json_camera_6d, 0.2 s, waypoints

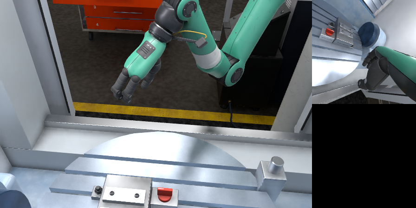R -58 -39 790, -22 57 79, -66 51 -55, 55, tips 21 20 153, 30 96 155, 6 96 154. Camera 1609, 0 -75 -66
{"arm": {"position": [-0.058, -0.039, 0.790], "rotation": [0.714, 0.649, -0.264, -0.665, 0.509, -0.547], "gripper": 0.055, "thumb": [0.021, 0.020, 0.153], "index": [0.030, 0.096, 0.155], "middle": [0.006, 0.096, 0.154]}}

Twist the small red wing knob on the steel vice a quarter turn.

{"arm": {"position": [-0.027, 0.030, 0.728], "rotation": [0.818, 0.566, -0.100, -0.500, 0.615, -0.610], "gripper": 0.056, "thumb": [0.021, 0.020, 0.153], "index": [0.030, 0.096, 0.155], "middle": [0.006, 0.096, 0.154]}}
